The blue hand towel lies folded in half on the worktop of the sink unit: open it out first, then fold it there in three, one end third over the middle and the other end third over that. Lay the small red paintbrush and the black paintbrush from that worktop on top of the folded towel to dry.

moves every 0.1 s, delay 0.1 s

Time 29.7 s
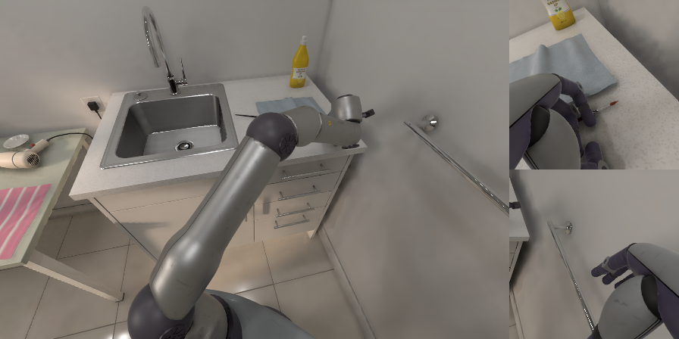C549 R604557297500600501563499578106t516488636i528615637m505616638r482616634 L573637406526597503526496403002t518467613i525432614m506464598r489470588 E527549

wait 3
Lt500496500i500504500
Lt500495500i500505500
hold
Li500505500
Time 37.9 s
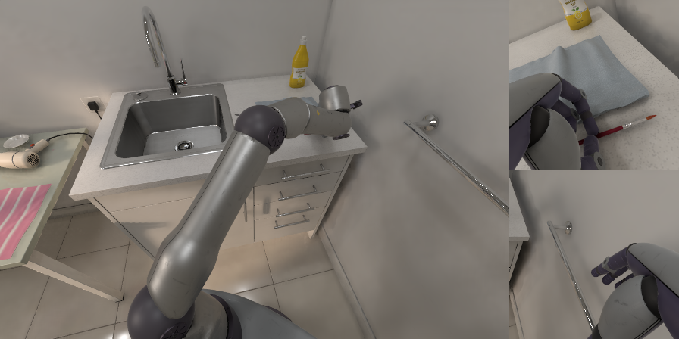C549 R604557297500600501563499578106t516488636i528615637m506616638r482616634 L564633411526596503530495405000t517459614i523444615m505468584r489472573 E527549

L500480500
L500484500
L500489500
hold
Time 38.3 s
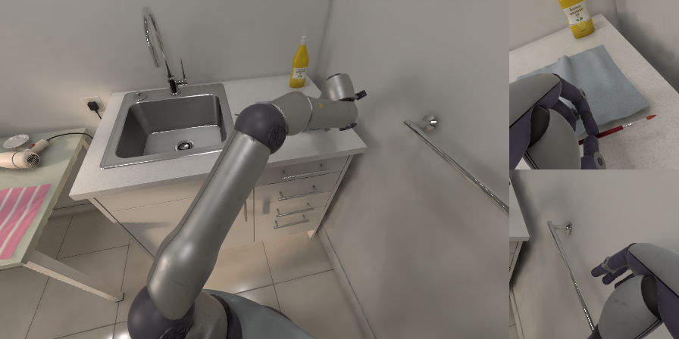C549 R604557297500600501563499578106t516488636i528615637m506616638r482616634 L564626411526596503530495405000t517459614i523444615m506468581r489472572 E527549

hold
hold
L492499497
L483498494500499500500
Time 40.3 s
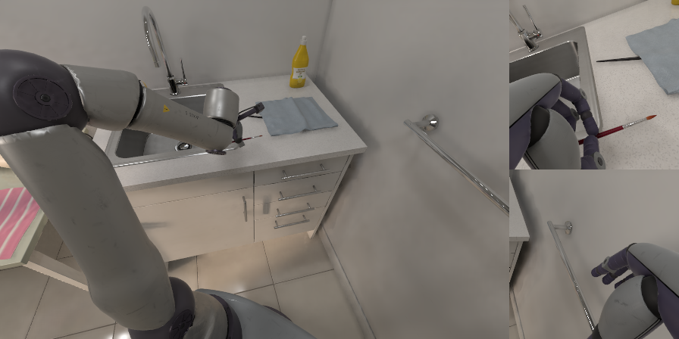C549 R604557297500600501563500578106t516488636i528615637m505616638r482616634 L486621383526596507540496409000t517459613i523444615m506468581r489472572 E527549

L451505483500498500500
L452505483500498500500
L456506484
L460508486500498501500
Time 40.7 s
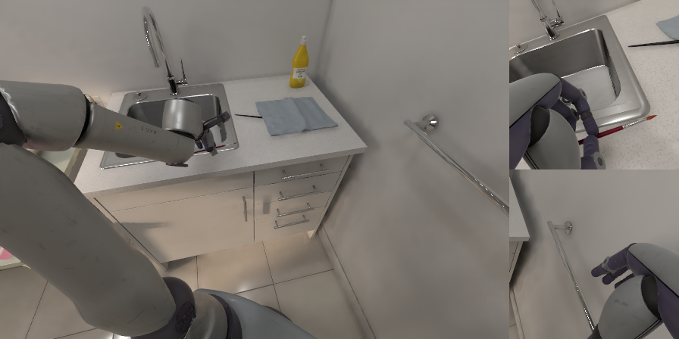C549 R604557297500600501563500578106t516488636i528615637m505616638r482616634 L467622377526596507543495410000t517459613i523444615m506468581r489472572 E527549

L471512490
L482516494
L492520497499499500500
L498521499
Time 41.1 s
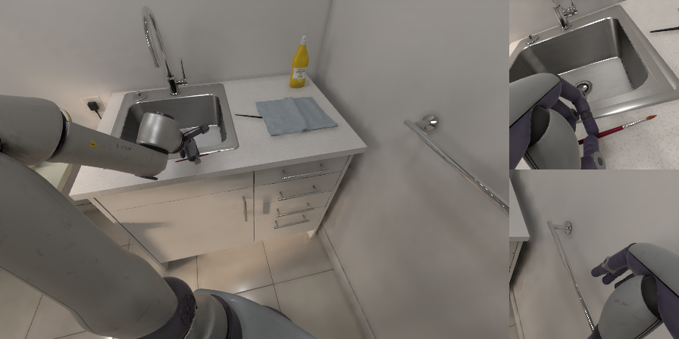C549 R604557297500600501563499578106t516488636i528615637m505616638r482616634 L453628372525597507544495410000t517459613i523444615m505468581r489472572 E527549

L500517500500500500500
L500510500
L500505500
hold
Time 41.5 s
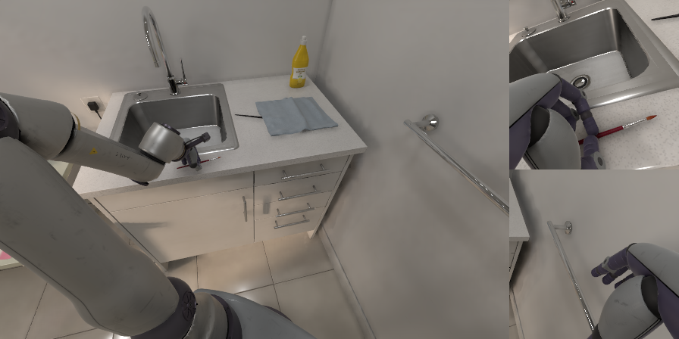C549 R604557297500600501563499578106t516488636i528615637m505616638r482616634 L453635372525597507544495411000t517459613i523444615m506468581r489472572 E527549

L500500500
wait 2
L500502500
L500504500
L500505500
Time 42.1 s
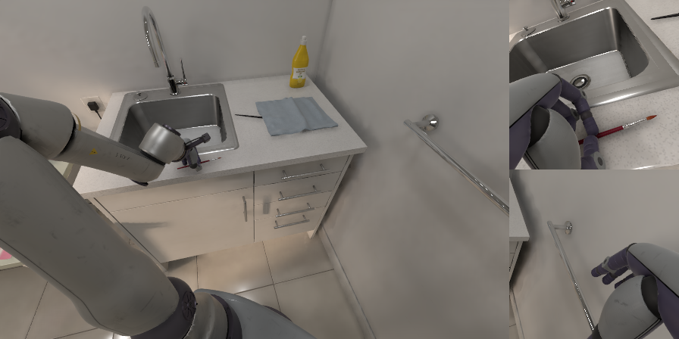C549 R604557297500600501563499578106t516488636i528615637m505616638r482616634 L453635372525597507544495411000t517459613i523444615m505468581r489472572 E527549

L500505500
L500506501
L500505501
L500500500
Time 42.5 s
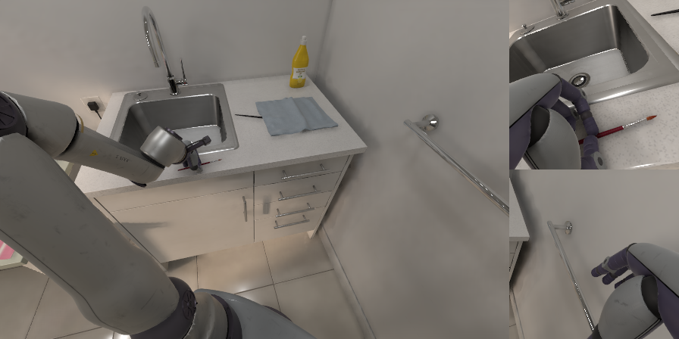C549 R604557297500600501563499578106t516488636i528615637m505616638r482616634 L453637372525597507544495411000t517459613i523444615m506468581r489472572 E527549

hold
hold
L500500500
hold
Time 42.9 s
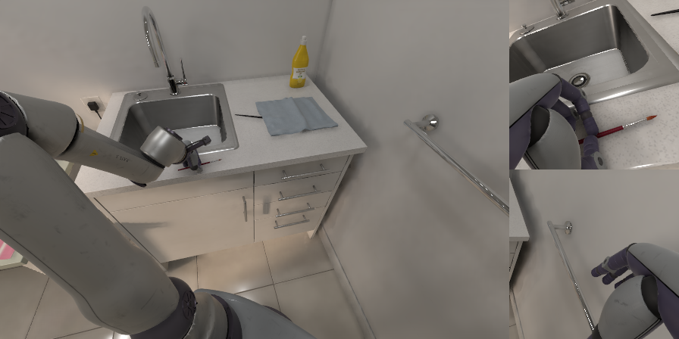C549 R604557297500600501563499578106t516488636i528615637m505616638r482616634 L453637372525597507544495411000t517459613i523444615m505468581r489472572 E527549

hold
Lt500497499i500503498
Lt500499499i500501499
Lt500501500i500499500
Lt500502500i500498500
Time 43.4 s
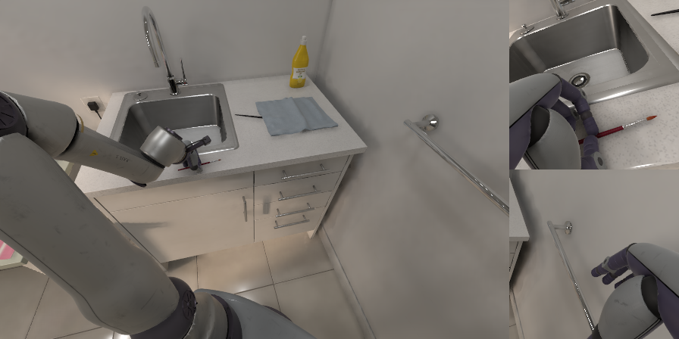C549 R604557297500600501563499578106t516488636i528615637m505616638r482616634 L453637372525597507544495411000t517459613i523444615m505468581r489472572 E527549

Lt500503500i500497500
Lt500503500i500497500
Lt500505500i501493500m500500503r500500503
Lt500508501i501489500m500498509r500499509
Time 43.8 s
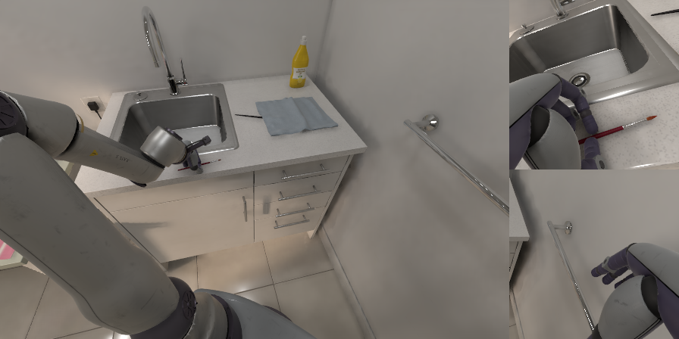C549 R604557297500600501563499578106t516488636i528615637m506616638r482616634 L453637372525597507544495411000t517462613i524441615m505468581r489472572 E527549

Lt500505501i501491500m500497510r500499512
Lt500501499m500497510r500498510
Lt500499499m500498508r500498507
Lm500499506r500499504
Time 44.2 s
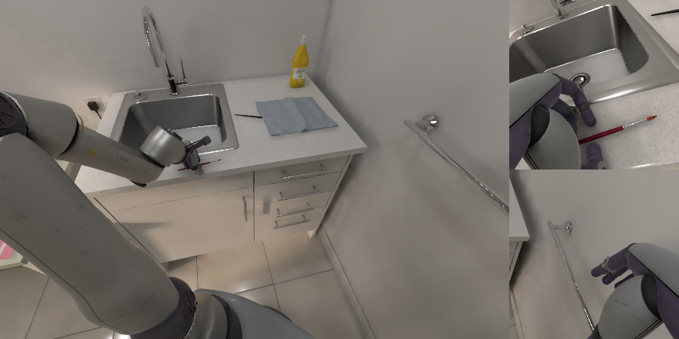C549 R604557297500600501563499578106t516488636i528615637m506616638r482616634 L453637372525597507544495411003t517467613i525431614m506465593r489470584 E527549

Lm500499504r500499503
hold
hold
L500497500
L500494500i500500499
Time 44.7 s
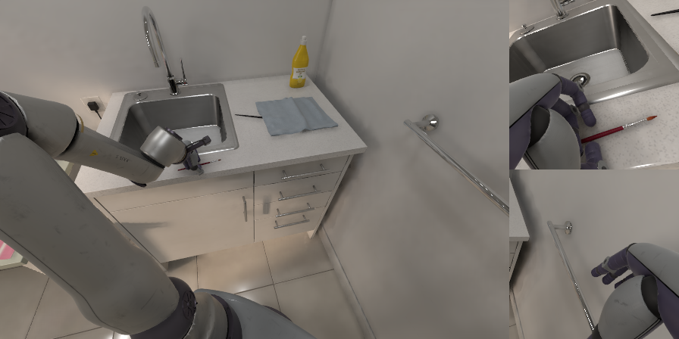C549 R604557297500600501563499578106t516488636i528615637m506616638r482616634 L453637372525597507544495411003t517467613i525431614m505464598r489469588 E527549

L500487500
L500479501
L501471505501501500500
L501469511501501502500i500500501
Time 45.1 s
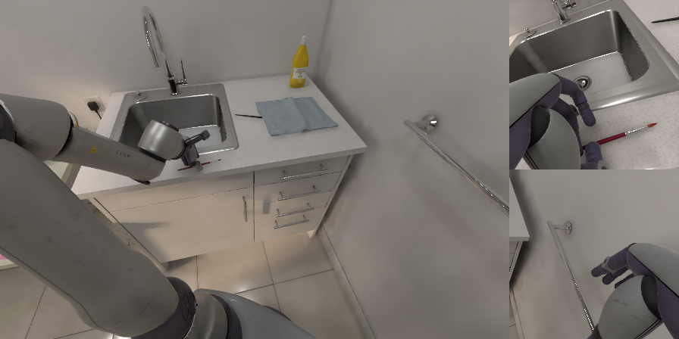C549 R604557297500600501563499578106t516488636i528615637m506616638r482616634 L453631372525597507545495411003t517467613i525431614m506464598r489469588 E527549

L502473522501503504500
L504480533501505505500
L506486542502506506500
L508492546502506507500
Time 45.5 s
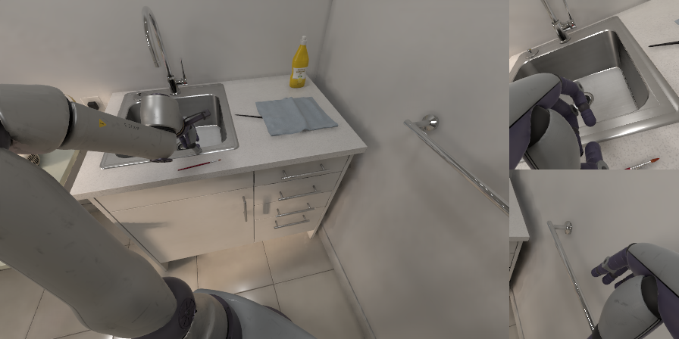C549 R604557297500600501563499578106t516488636i528615637m506616638r482616634 L454620381521597508540498409003t517467613i525431614m506464598r489469588 E527549

L511496548502507508500
L515497548502508508500
L519498547501508508500
L522498545501508508500
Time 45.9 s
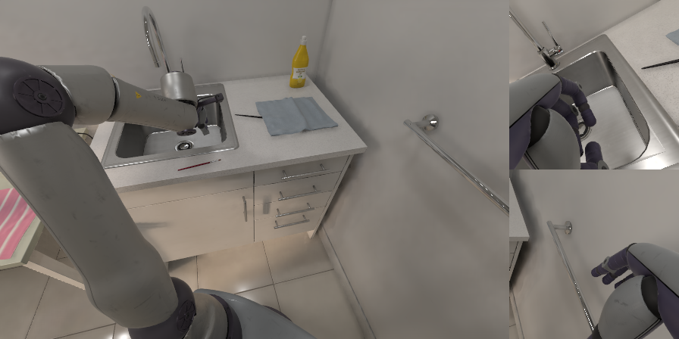C549 R604557297500600501563499578106t516488636i528615637m505616638r482616634 L459617402511599508530504405003t517467613i525431614m506464598r489469588 E527549

L526499543501509507500
L530500541500509507500
L535501537500510507500
L539501534500511507500
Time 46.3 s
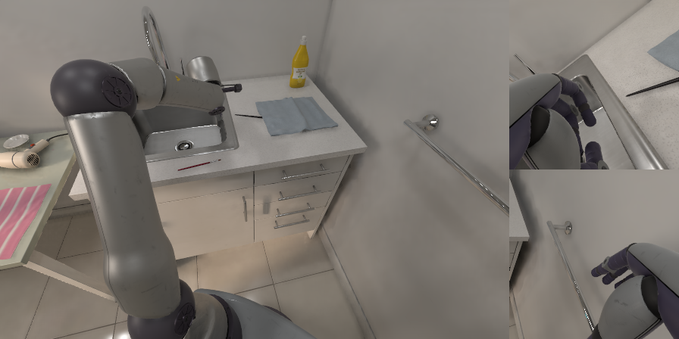C549 R604557297500600501563499578106t516488636i528615637m506616638r482616634 L468617418502600507518506402003t517467613i525431614m505464598r489469588 E527549

L540502529499511506500
L543504525499511505500
L543508520499511505500
L539511515499510504500
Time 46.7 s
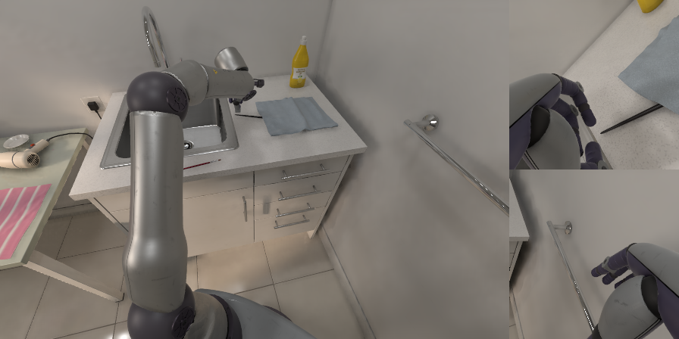C549 R604557297500600501563499578106t516488636i528615637m506616638r482616634 L487618434493600505499504400003t517467613i525431614m506464598r489469588 E527549

L529511510499508503500
L519509506499505502500
L509505503
hold
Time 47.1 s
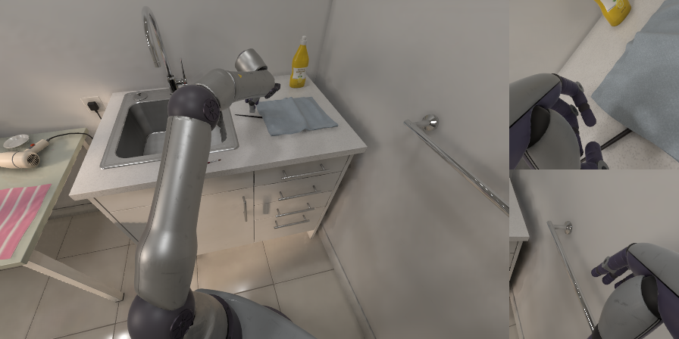C549 R604557297500600501563499578106t516488636i528615637m506616638r482616634 L500623438488599503487502401003t517467613i525431614m506464598r489469588 E527549

hold
hold
L500506501
L500514502
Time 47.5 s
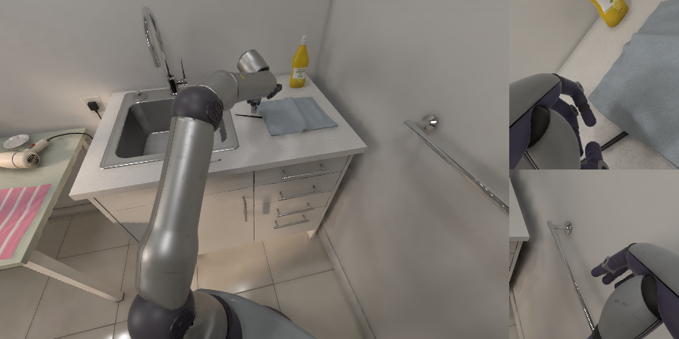C549 R604557297500600501563499578106t516488636i528615637m506616638r482616634 L501623438488599504487502401003t517467613i525431614m505464598r489469588 E527549

L500521503
L500523505501499500500
L500519505
L501511503
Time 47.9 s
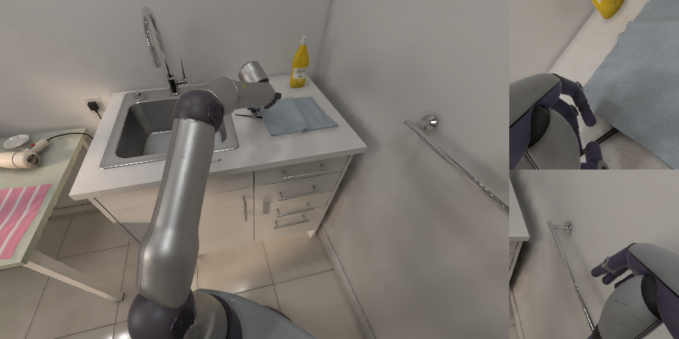C549 R604557297500600501563499578106t516488636i528615637m506616638r482616634 L501632440488599504488502401003t517467613i525431614m506464598r489469588 E527549

L501504501
hold
hold
hold
L499502500501500499500
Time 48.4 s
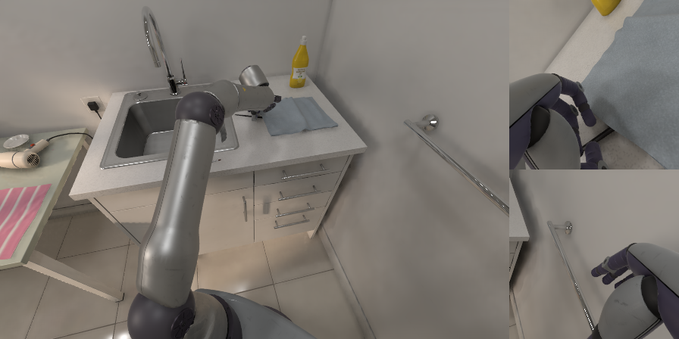C549 R604557297500600501563499578106t516488636i528615637m505616638r482616634 L501634441488599504488503401003t517467613i525431614m506464598r489469588 E527549

L499504500502500499500
L499504501502500500500
L500504500
L500505500501500500500
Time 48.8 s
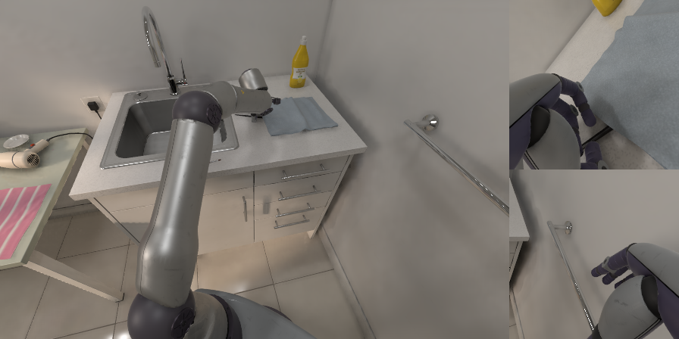C549 R604557297500600501563499578106t516488636i528615637m506616638r482616634 L501636441489599506488505401003t517467613i525431614m506464598r489469588 E527549

L500505500
L500505500
L500504500
L500500500
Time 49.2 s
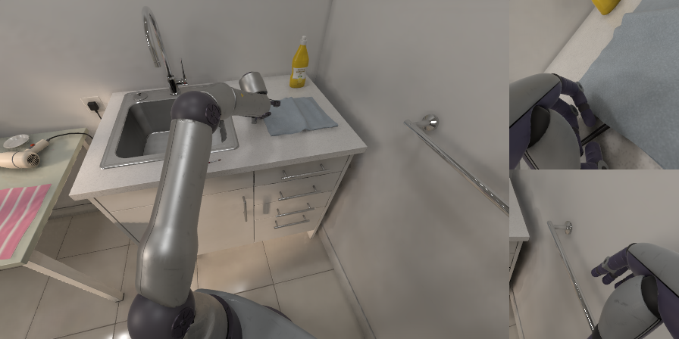C549 R604557297500600501563499578106t516488636i528615637m505616638r482616634 L501637441489599507488506401003t517467613i525431614m506464598r489469588 E527549

hold
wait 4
Lt500498500i500502500
Lt500495500i500505500
hold
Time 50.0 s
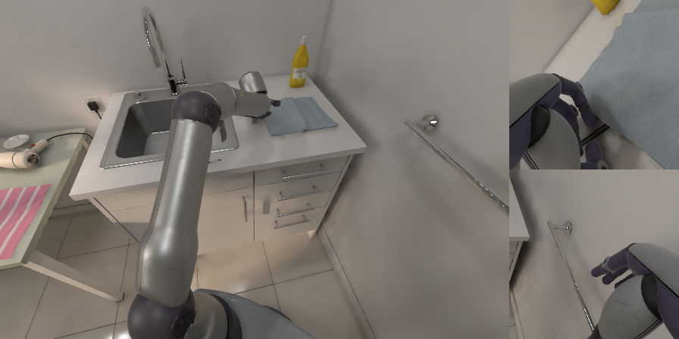C549 R604557297500600501563499578106t516488636i528615637m505616638r482616634 L501637441489599507488506401001t517466613i525432614m506464598r489469588 E527549

Li500505500
Lt500498500i500505500
L500501500i500505500
Lt500498500i500505500
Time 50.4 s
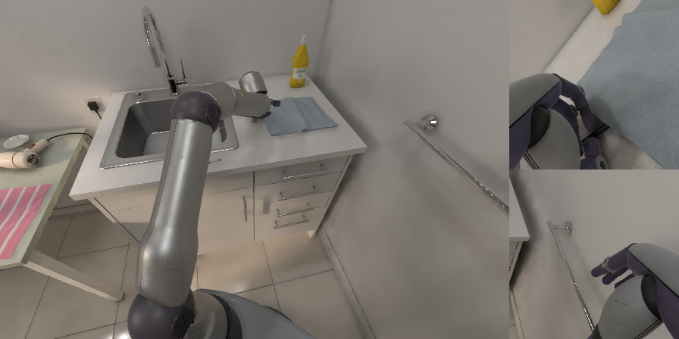C549 R604557297500600501563499578106t516488636i528615637m506616638r482616634 L501637441489599507488506401000t517461613i524439614m505464598r489469588 E527549

Lt500497500i500505500
Lt500500499i500499500
L500502500t500499499i500501499m500501498r500501498
Lt500498498i500502498m500502495r500502495
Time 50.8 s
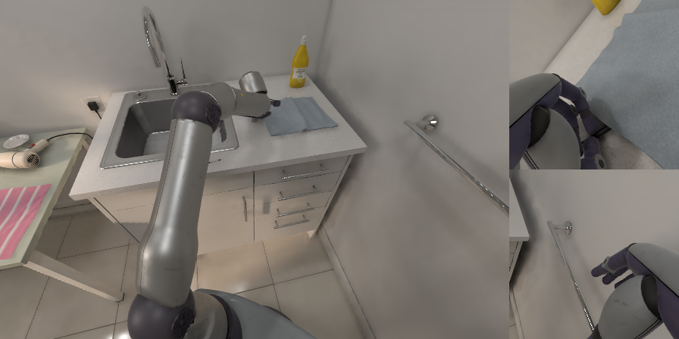C549 R604557297500600501563499578106t516488636i528615637m506616638r482616634 L501637441489599507488506401000t517461613i524442614m505464598r489469588 E527549

hold
Lt501497499i500503499m500502495r500501495
L500501500m500502495r500501495
Lm500502495r500501495
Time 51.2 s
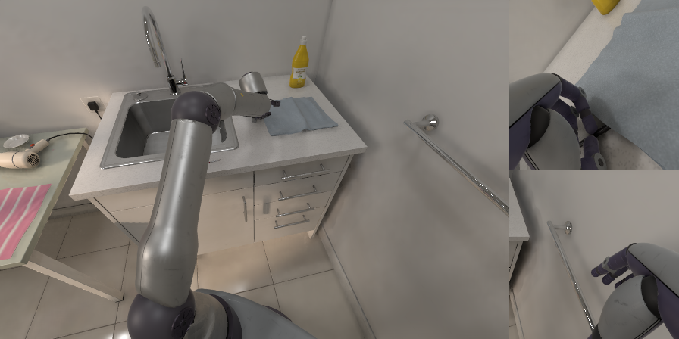C549 R604557297500600501563499578106t516488636i528615637m505616638r482616634 L501637441489599507488506401000t517460613i524442613m505466592r489471582 E527549

L500500500m500502495r500501495
Lt500498498m500501495r500501495
L499499500
L494498501m500500496r500500496
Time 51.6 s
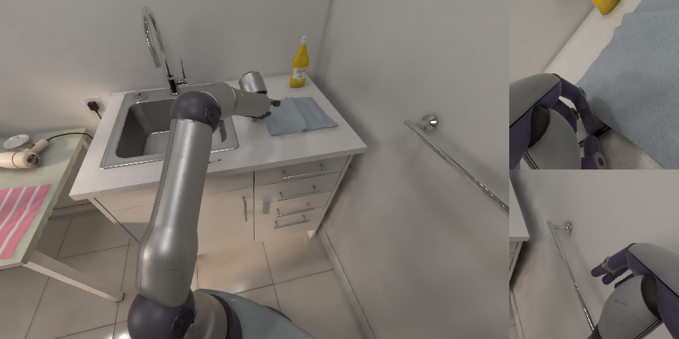C549 R604557297500600501563499578106t516488636i528615637m506616638r482616634 L501637441489599507488506401000t518459613i524442613m506468586r489472576 E527549

L489497502
L484496503
L480497504
L477498504
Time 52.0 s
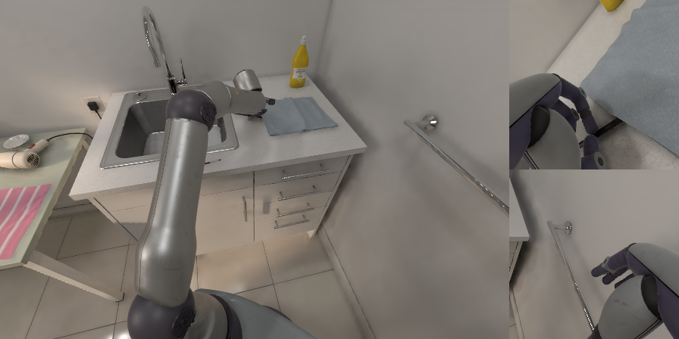C549 R604557297500600501563499578106t516488636i528615637m506616638r482616634 L495636442489599507488506401000t518459613i524442614m506468583r489472573 E527549

L477497504
L477497504
L477498504
L479495504
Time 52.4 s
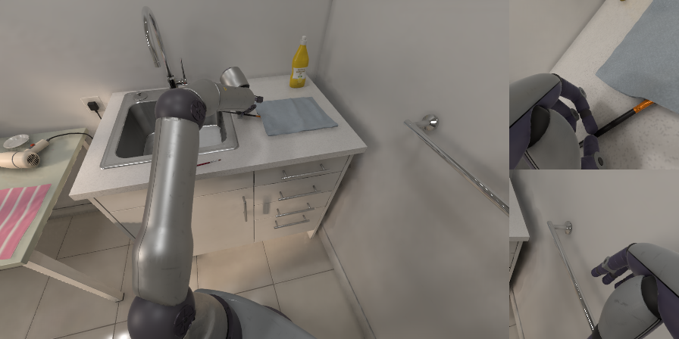C549 R604557297500600501563499578106t516488636i528615637m506616638r482616634 L485635444489599507488506401000t518459613i524442614m505468583r489472573 E527549

L481492504
L486485502
L492481501
L497482501
